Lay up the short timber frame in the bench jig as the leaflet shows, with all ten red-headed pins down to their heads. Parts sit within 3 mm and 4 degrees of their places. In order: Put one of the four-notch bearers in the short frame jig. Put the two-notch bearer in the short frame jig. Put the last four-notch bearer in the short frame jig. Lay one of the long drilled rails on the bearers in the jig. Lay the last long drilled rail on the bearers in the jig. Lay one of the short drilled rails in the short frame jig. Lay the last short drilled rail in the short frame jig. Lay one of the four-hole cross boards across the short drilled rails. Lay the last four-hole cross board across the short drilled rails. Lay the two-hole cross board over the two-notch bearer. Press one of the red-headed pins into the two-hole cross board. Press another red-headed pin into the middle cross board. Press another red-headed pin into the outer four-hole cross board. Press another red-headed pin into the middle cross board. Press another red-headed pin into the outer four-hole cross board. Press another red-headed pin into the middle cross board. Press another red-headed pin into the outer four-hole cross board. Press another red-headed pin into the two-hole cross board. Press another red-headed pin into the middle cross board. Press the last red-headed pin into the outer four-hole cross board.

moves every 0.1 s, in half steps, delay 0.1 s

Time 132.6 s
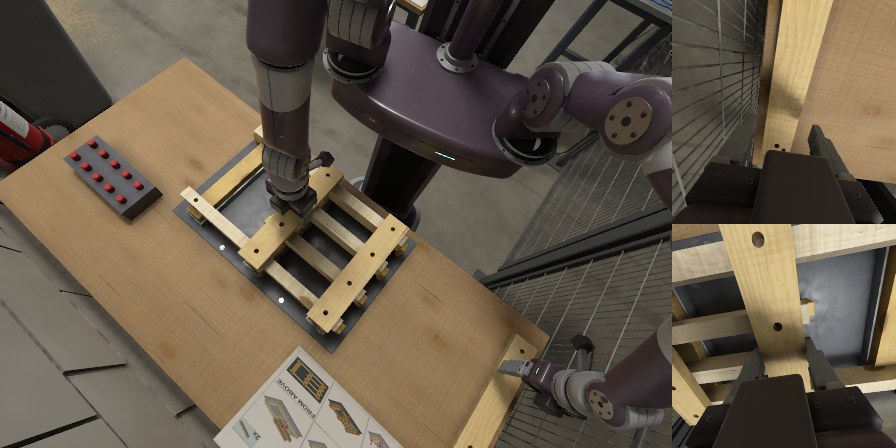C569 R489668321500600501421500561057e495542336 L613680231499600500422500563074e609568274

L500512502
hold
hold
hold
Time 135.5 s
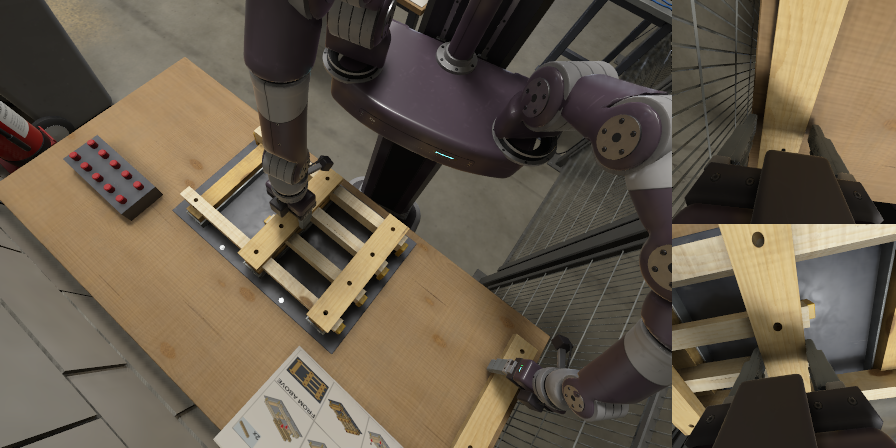C569 R488672321500600500422500563057e494546334 L613691231500600499422500563074e609577272

hold
hold
L500498502500502500460
L500498502500502500460
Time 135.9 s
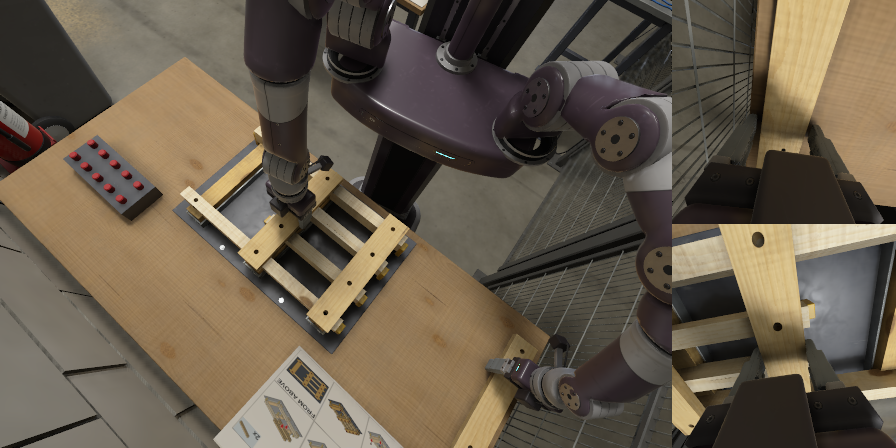C569 R488672321500600500422500563057e494546334 L613692231500600499422501563072e609578272

L500500502500500500460
L500500502500500500490
L500498502500500500490
L500498502500500500490
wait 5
R500500504500500500512 L498488502
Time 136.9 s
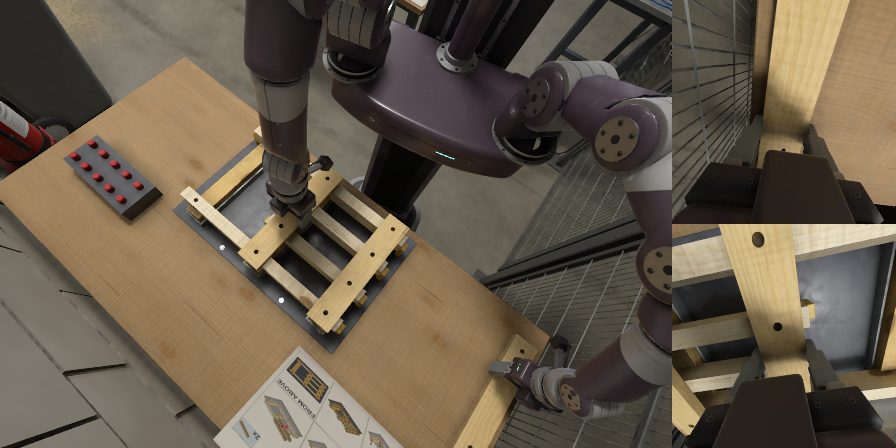C569 R488672321500600500422500563057e494546334 L613693231500600499423500563057e609578272

R500498504 L498472502
R500486502 L500446502
R496472504500502500500 L500426504
R484462514500508500500 L500418504
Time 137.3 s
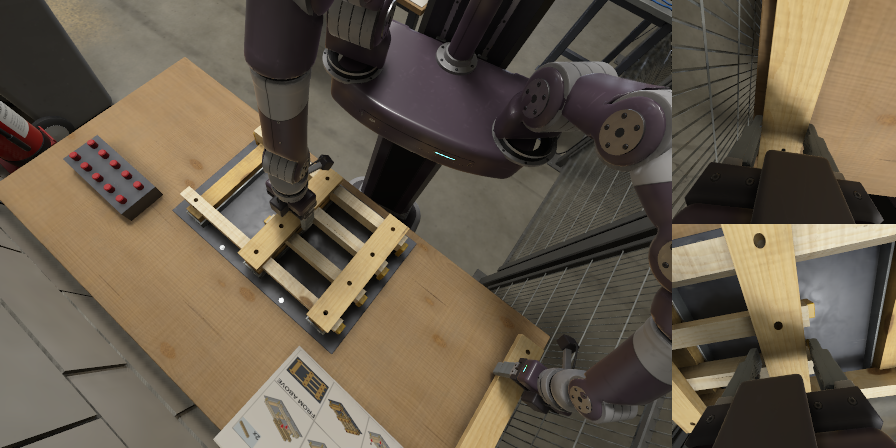C569 R488670321500600501422500563069e494545335 L613685231500600499423501563057e609573273

R467458525500514500500 L500422504
R443458539500524500500 L498434502
R425462550500532500500 L498448502
R421470554502534500500 L498464502
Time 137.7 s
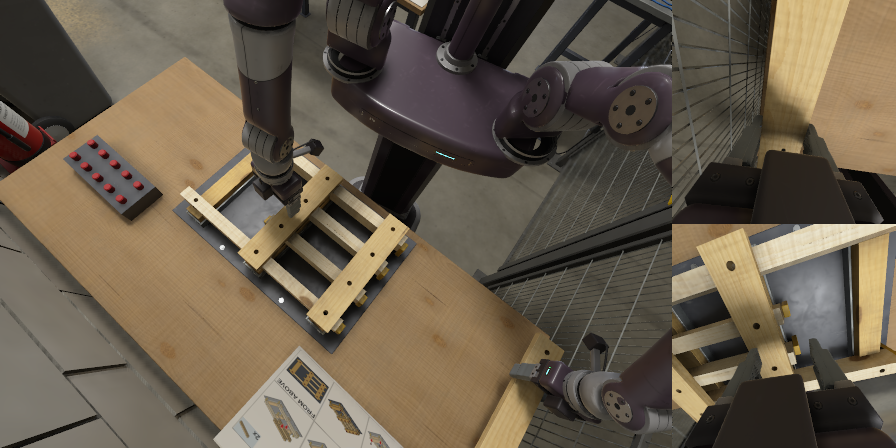C569 R480662327500600500431500573069e491538343 L613671231500600499423501563057e608562277

R425476552502532500500 L500476502
R435482543500528500500 L500488502
R449490535500522502500
R467500525502514502500
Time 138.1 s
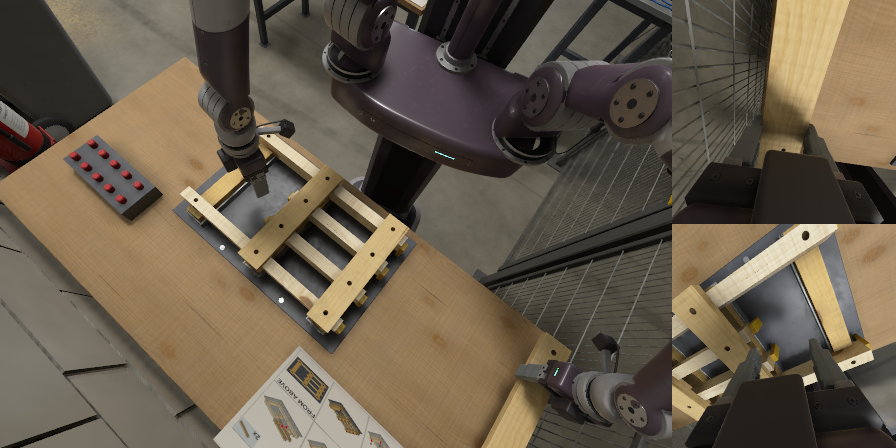C569 R464657337501600500450501587069e482534355 L613667231500600499423500563057e608558279

R482506516502508502500
R492506508
hold
R500500502500500500500
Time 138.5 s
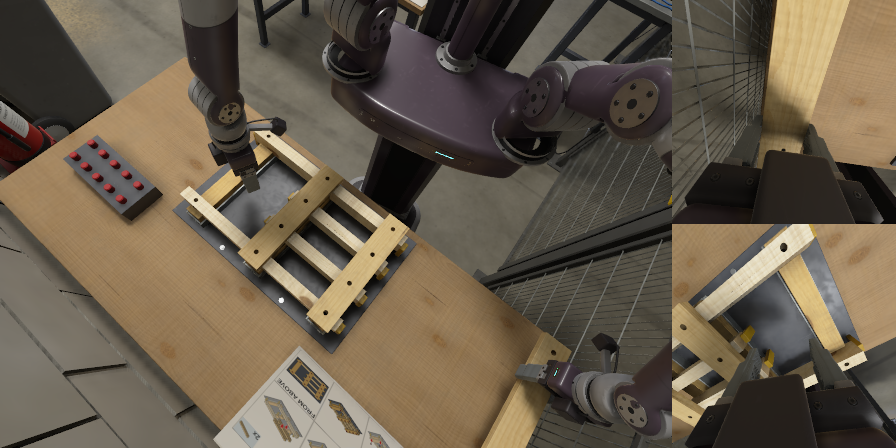C569 R462658338500600501453500588069e480535355 L613667231500600499423500563057e608558279

L500496502
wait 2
B499494500
B498484500
B497472501
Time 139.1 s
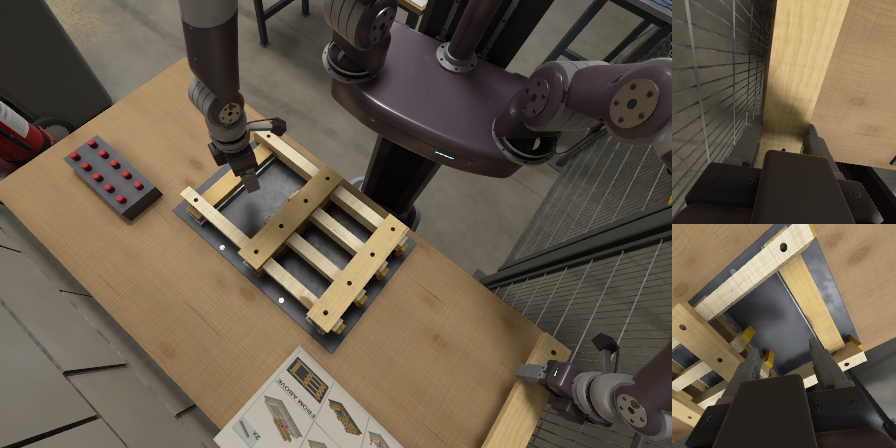C569 R461658339500600501453499588069e478535357 L612667231500600500423500563057e606558280

B496461501
B495451500
B494443500
B493438500
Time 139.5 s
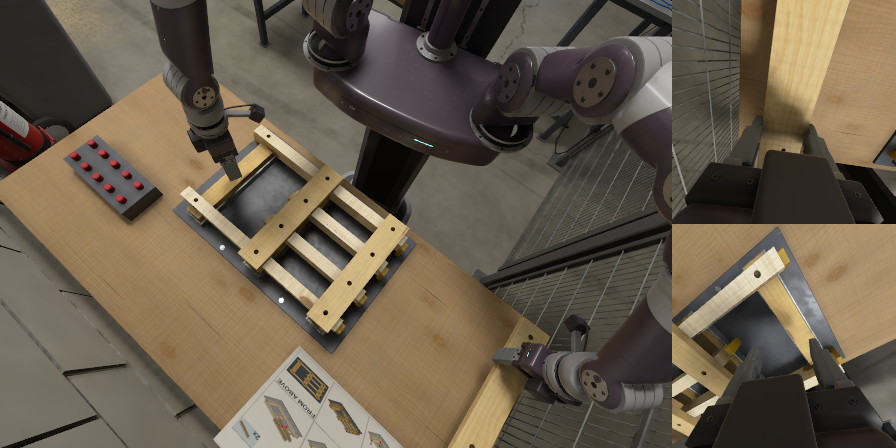C569 R446658349500600501453500588069e461535368 L597667242500600499423500563057e589558291

R500498502 B493434501
B493433501
B493433501
B493436500
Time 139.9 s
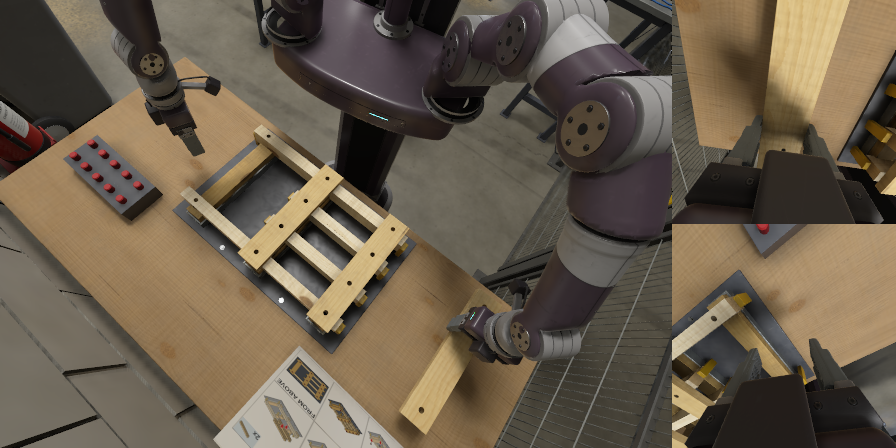C569 R423658364500600501453500588069e438535383 L574667257500600499422500563057e566558307

B494441500
B495448500
B495457500
B496467500
